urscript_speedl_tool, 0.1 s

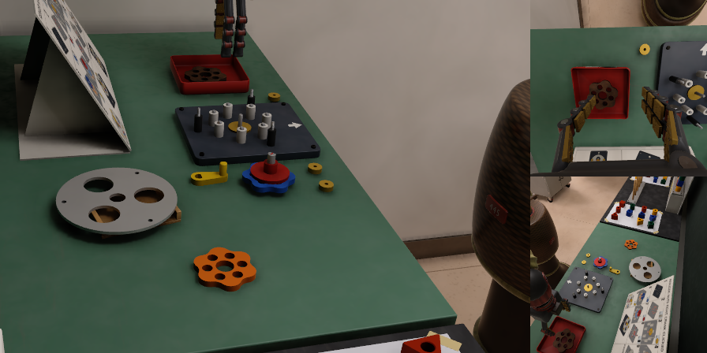R -32 582 1528, -1 100 1, 31 1 -95, 90. Camera 693, 4 51 86, 100 -9 0

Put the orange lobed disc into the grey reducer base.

speedl(in_tool([-0.053, 0.235, 0.003, -0.06, -0.03, -0.31]), a=5)
rq_move(82)
